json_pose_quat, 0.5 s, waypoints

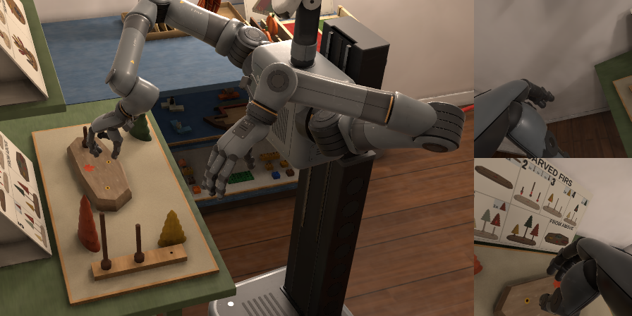R 535 -174 183, 0 0 -100, 74 -67 0, 31, tips 17 23 123, 26 71 124, 6 71 124, -13 41 67. L 416 314 417, 0 0 -100, -96 -28 0, 96, tips 17 13 122, 29 -106 123, 6 -107 125, -18 -107 121. Camera 964 1304 1297, -40 -70 -59, -89 46 5
{"right": {"position": [0.535, -0.174, 0.183], "rotation": [0.001, 0.915, 0.403, 0.002], "gripper": 0.031, "thumb": [0.017, 0.023, 0.123], "index": [0.026, 0.071, 0.124], "middle": [0.006, 0.071, 0.124], "ring": [-0.013, 0.041, 0.067]}, "left": {"position": [0.416, 0.314, 0.417], "rotation": [0.002, -0.800, 0.600, 0.000], "gripper": 0.096, "thumb": [0.017, 0.013, 0.122], "index": [0.029, -0.106, 0.123], "middle": [0.006, -0.107, 0.125], "ring": [-0.018, -0.107, 0.121]}}

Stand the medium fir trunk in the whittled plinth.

{"right": {"position": [0.543, -0.050, 0.193], "rotation": [0.000, 0.763, 0.647, 0.003], "thumb": [0.017, 0.022, 0.123], "index": [0.026, 0.070, 0.125], "middle": [0.006, 0.071, 0.125], "ring": [-0.013, 0.040, 0.068]}}
